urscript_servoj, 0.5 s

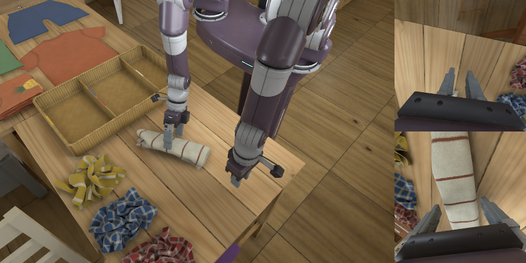R joints -26 52 25 106 -2 -27 -89, 416 -10 52, 35 19 -92, -82 -41 -40, 94. L joints 15 46 7 116 0 10 -105, 399 278 121, 1 0 -100, 100 0 1, 28. Torso joints 805. Base. Camera 743 462 831, -42 -44 -79, -72 69 -1
servoj([-0.4596, 0.8999, 0.4450, 1.8486, -0.0283, -0.4650, -1.5534]) # right
rq_move(0) # right
servoj([0.2574, 0.8093, 0.1202, 2.0245, 0.0002, 0.1803, -1.8313]) # left
rq_move(178) # left
set_torso([0.805])
set_base([0.000, 0.000, 0.0000])

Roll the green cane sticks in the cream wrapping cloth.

servoj([-0.4612, 0.9328, 0.4643, 1.8286, -0.0159, -0.5242, -1.5644]) # right
